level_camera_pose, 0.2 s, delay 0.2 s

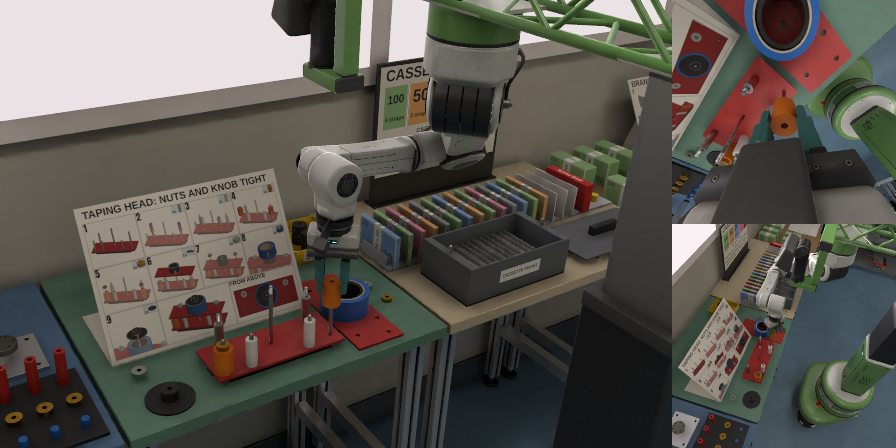R 20 798 1303, 0 100 0, 100 0 -9, 35. Base. Camera 931, 2 46 89, 100 -4 0
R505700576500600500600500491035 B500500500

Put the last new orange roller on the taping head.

R505701576500600500600500491000
